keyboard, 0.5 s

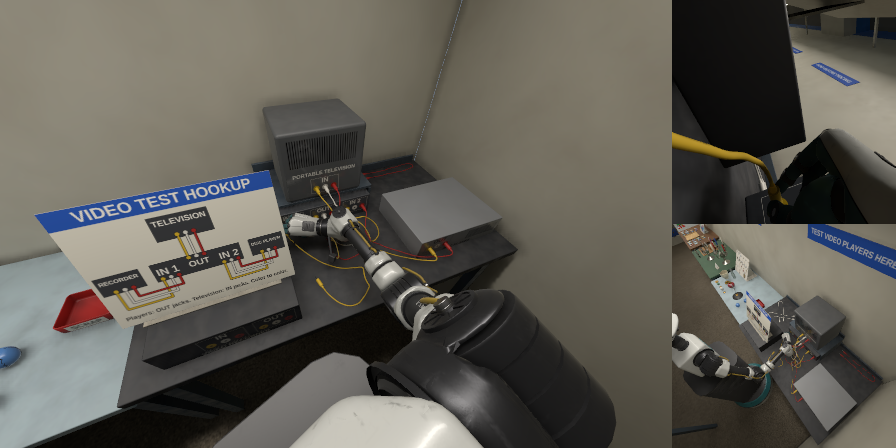R -172 619 548, -64 60 48, -76 -55 -34, 1, tips 15 34 124, 16 57 126, 7 44 65, -10 42 58, -22 41 53. Base. Head -38 45. Camera 669, 1 73 69, 100 -1 0

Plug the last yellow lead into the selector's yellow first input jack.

> a1 x1
